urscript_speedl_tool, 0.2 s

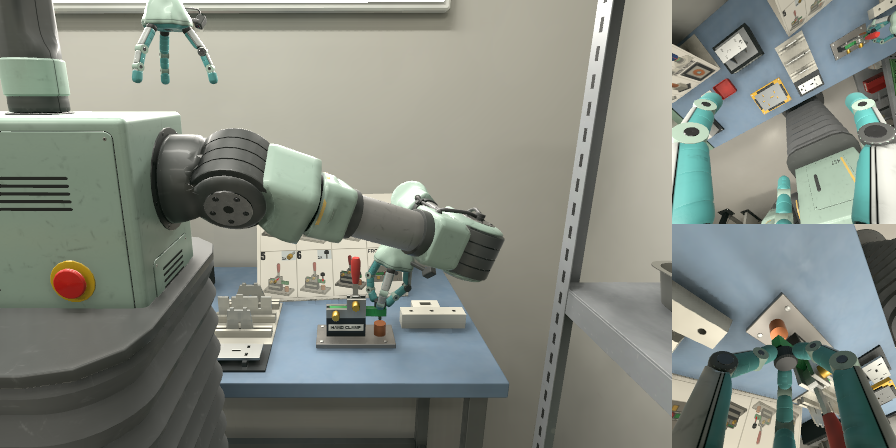R 104 457 939, -25 97 0, -93 -24 -27, 23, tips 0 -17 145, 18 9 146, -17 11 146. L -333 -30 966, 0 100 0, 100 0 0, 142, tips 0 82 147, 71 -41 147, -71 -41 147. Base. Camera 554, 0 28 96, 100 0 0

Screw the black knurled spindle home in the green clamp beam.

speedl(in_tool([0.001, -0.002, 0.000, 0.00, 0.01, 2.02]), a=5) # right
rq_move(241) # right
set_thumb([0.000, 0.006, -0.003]) # right
set_index([0.000, 0.000, 0.000]) # right
set_middle([0.006, 0.000, -0.003]) # right
speedl(in_tool([0.000, 0.000, 0.000, 0.00, 0.00, 0.00]), a=5) # left
rq_move(0) # left
set_thumb([0.000, 0.000, 0.000]) # left
set_index([0.000, 0.000, 0.000]) # left
set_middle([0.000, 0.000, 0.000]) # left
set_base([0.000, 0.000, 0.00])
